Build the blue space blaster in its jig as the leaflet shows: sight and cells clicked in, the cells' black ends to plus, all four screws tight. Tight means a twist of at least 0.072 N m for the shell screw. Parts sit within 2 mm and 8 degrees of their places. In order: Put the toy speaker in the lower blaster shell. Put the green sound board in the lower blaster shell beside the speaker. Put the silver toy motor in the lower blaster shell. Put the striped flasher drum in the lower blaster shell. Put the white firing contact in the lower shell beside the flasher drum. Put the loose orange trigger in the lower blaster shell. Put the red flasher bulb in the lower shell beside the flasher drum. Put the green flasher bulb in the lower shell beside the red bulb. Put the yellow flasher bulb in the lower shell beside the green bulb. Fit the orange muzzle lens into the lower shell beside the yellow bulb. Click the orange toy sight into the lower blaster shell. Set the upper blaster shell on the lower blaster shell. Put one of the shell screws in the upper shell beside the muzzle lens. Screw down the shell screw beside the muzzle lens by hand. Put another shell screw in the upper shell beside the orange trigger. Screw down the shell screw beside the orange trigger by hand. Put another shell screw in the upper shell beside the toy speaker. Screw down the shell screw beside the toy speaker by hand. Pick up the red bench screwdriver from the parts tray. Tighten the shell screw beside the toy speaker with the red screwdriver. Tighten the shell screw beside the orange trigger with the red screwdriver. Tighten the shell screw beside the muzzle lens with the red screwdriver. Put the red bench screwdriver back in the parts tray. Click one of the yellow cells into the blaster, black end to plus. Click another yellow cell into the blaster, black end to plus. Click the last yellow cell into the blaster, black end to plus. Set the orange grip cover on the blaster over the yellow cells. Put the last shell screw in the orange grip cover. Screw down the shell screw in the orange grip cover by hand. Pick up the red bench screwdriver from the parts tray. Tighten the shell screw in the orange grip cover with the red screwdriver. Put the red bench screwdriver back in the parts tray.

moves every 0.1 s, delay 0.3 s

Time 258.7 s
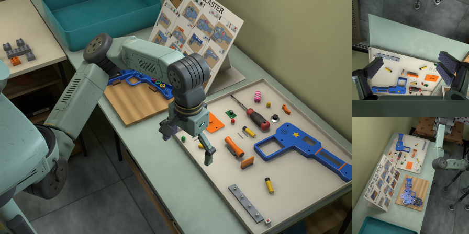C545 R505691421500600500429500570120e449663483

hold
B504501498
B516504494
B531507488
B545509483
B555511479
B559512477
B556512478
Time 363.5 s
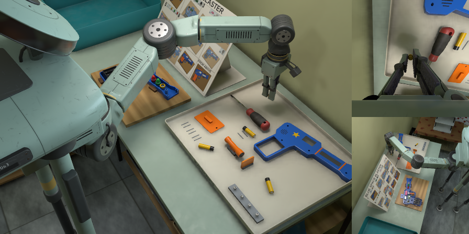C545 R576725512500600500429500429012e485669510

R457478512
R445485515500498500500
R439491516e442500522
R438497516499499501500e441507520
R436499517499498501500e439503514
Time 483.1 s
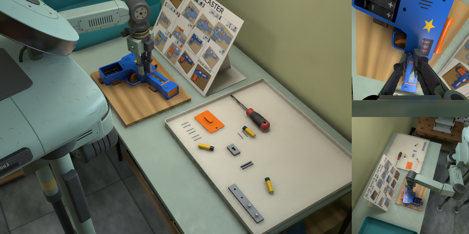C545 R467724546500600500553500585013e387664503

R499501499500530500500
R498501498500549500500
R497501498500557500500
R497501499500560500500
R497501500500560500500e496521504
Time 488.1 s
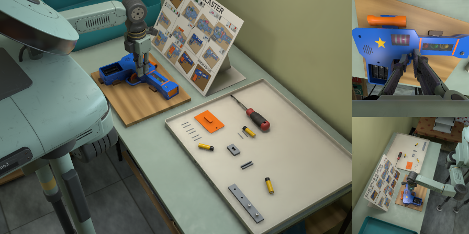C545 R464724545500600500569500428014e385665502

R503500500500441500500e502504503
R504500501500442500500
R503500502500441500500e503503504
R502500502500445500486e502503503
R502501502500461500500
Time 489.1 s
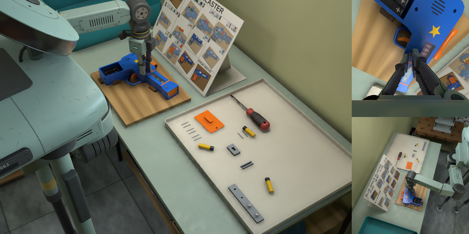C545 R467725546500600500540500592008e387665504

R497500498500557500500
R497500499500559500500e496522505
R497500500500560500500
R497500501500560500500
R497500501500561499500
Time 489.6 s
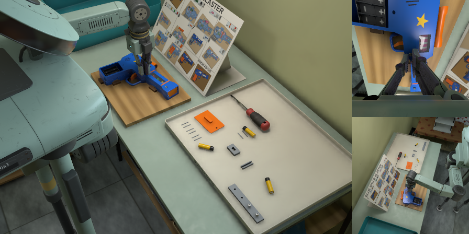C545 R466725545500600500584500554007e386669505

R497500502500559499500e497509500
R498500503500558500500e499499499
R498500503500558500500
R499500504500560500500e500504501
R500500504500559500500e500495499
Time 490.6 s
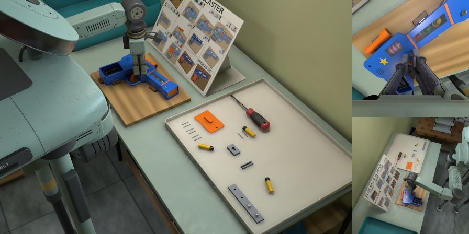C545 R463725546500600500508500400007e384678506

R504500502500559500500e504501503
R504500501500559500500e503495501
R504500500500560500500e504501503
R504500499500560500500e502506503
R504500499500559500500e502498501
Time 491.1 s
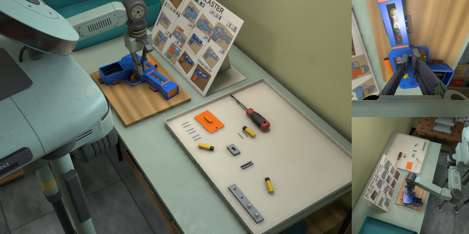C545 R464725548500600500411500455007e385678507

R504500498499559500500e501496500
R503500498499555500500
R502500498499535500500
R501500499500514500500
hold
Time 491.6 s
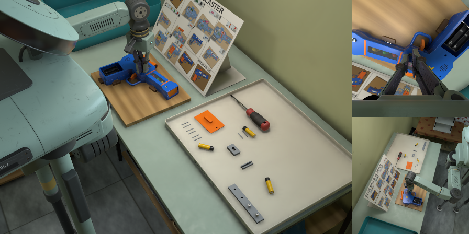C545 R466725548499600500418499557007e387677508

R500500500
R500500500500500500514
R500499500500499500506
R500500500500494500500
R499500501500474500500
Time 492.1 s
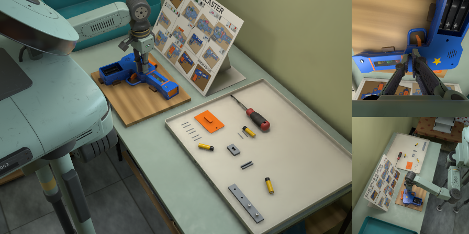C545 R467725548500600500440500580007e387679508

R497500502500454500500
R496500502500443500500
R497500501500441499500
R497500501500441500500
R497500500500440500500
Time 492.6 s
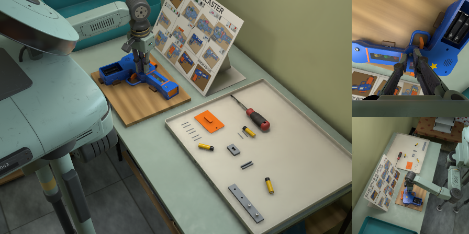C545 R466724548499600500416499555014e387677508

R496500499500441500500
R496500498500440500500e498480491
R497500498500440500500
R498500497500441500500e498494496
R499500497500441500500e497499497
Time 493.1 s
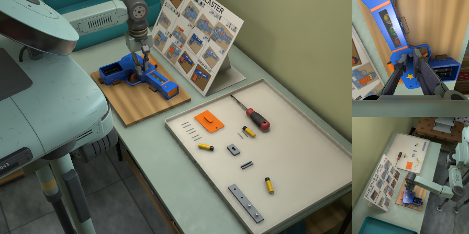C545 R464724548500600500412500453014e386670505

R499500497500441500500e498502499
R500500496500442500500e498501499
R501500496500440500500e499499499
R501500497500440500500e500501500
R502500497500440500500
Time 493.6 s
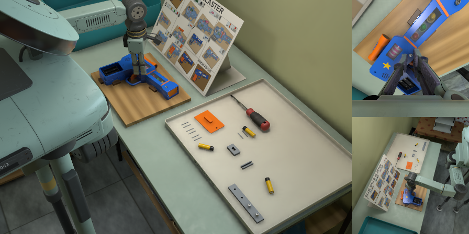C545 R463724547500600500501500400014e385665502

R503500498500441500500e501502502
R503500498500440500500e502500502
R504501499500440500500e503504504
R503500500500440501500e503500502
R504500501500440500500e503502503
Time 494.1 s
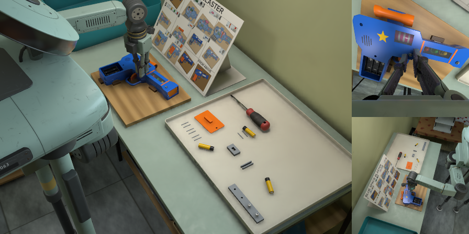C545 R464724545500600500588500453014e385664502

R503500502500440500500e502501502
R503500502500441500500e503497501
R503500502500444500486e503502503
R502500502500463500500e501505503
R500500501500482500500
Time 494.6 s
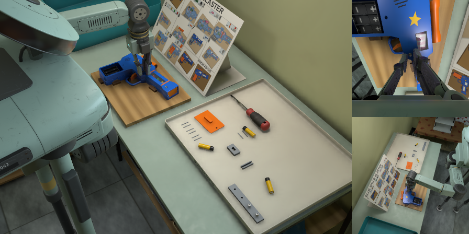C545 R466724545500600500583500556014e386665503

R499500500500497500500
R499500500500509500500
R499500499500529500500
R498500498500548500500
R497500499500557500500
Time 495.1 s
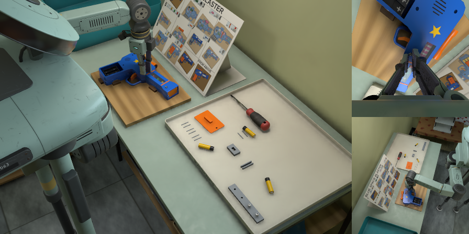C545 R467725546500600500540500592008e387666504

R497500499500559500500
R496500500500560500500
R497500501500561500500e496519503
R497500502500560500500
R497500503500560499500e498502499
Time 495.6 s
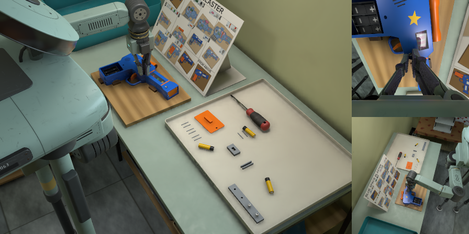C545 R466725545500600499593501536008e385672505

R498500503500560499500
R499500504501559500500
R499500504501560500500e501498500
R500500504500561499500e501494499
R501500504500559499500
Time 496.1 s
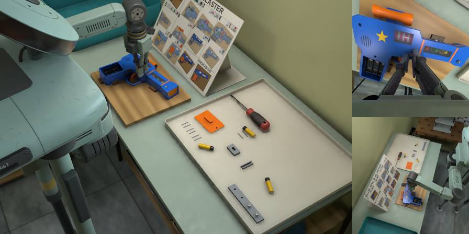C545 R464725545500600499575500434008e384677506

R502500504500558499500e502502502
R503500504500559500500e502496501
R503500503500560500500e502501502
R504500502500559500500
R504500502500559499500e503497501
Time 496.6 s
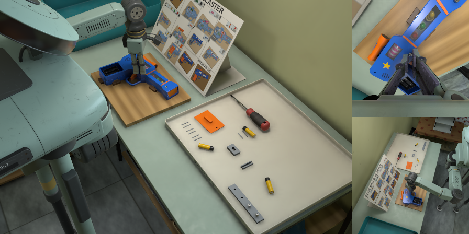C545 R463725547500600500488500401008e384678506

R505500501500560500500e503495501
R505500500500560500500e503503503
R504500499499561500500e503499502
R504500498499561500500e501496500
R504500498500559500500e502503502
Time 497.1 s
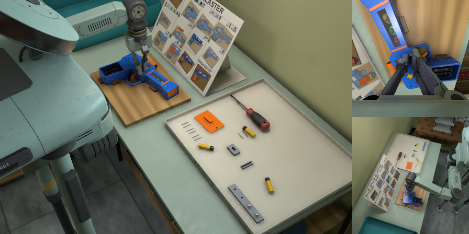C545 R464725548500600500404500473008e386677507

R503500498500556500500e502511504
R502500499500535500500
R501500499500514500500
hold
hold
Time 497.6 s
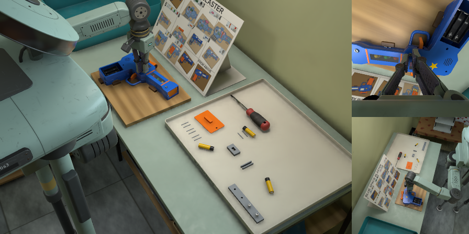C545 R466725548499600500430499571008e387679508

R500500500500500500514
R500500500500500500507
hold
hold
R500500500
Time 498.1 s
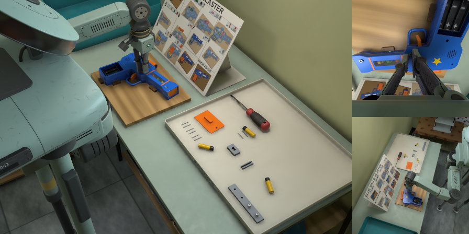C545 R467725548499600500439499579008e387680509

R500494500
R500487500
R500484500
R500487500
R500492500
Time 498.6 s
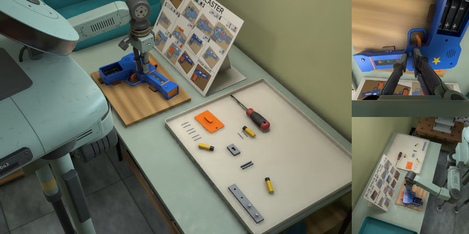C545 R467723548500600500439499579015e387680509

hold
hold
hold
R504500493499496500503
R509500483499490500500
R518499468500481500500
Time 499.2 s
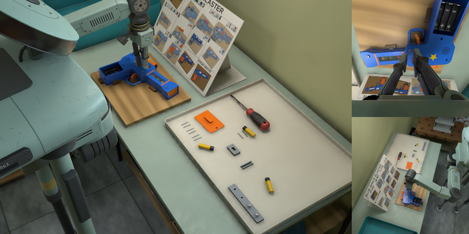C545 R466718548499600500439499579015e388677509

R524498456500473499500
R528498447500467499500e509479499
R530499445500465500500e514473500
R531499443499464500500e519471501
R532498442499464499500e524480506
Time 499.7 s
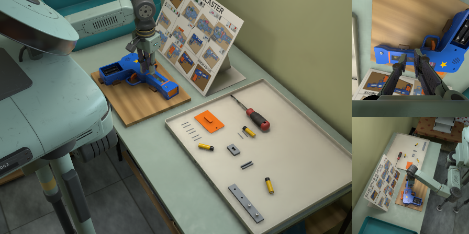C545 R473718536500600500421500562018e389674509

R531498443499465499500e529493513
R531499444499465499500e535497516
R531499443499465499500e542497516
R531498442499464500500e550498517
R531498443499465500500e558505518
